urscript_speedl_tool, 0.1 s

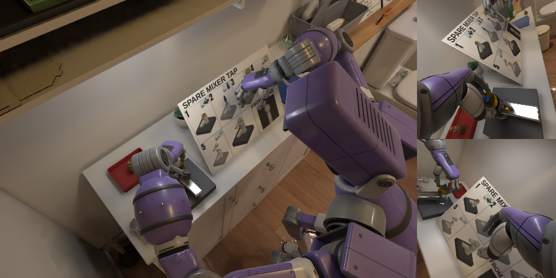R 127 609 561, 0 100 0, -95 0 32, 38, tips 15 20 125, 24 73 125, 6 73 126, -10 41 66. L -109 702 388, -1 100 -1, -16 -1 -99, 36, tips 17 -21 124, 24 -72 125, 7 -72 125, -11 -43 56. Camera 825, -1 82 57, 100 2 0

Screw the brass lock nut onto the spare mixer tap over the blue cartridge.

speedl(in_tool([0.000, 0.000, 0.000, 0.00, 0.00, 0.00]), a=5) # right
rq_move(154) # right
set_thumb([0.000, 0.000, 0.000]) # right
set_index([0.000, 0.000, 0.000]) # right
set_middle([0.000, 0.000, 0.000]) # right
set_ring([0.000, 0.000, 0.000]) # right
speedl(in_tool([0.000, 0.000, 0.000, 0.03, -0.03, 0.48]), a=5) # left
rq_move(200) # left
set_thumb([0.000, 0.000, 0.000]) # left
set_index([0.000, 0.000, 0.000]) # left
set_middle([0.000, 0.000, 0.000]) # left
set_ring([0.000, 0.000, 0.000]) # left
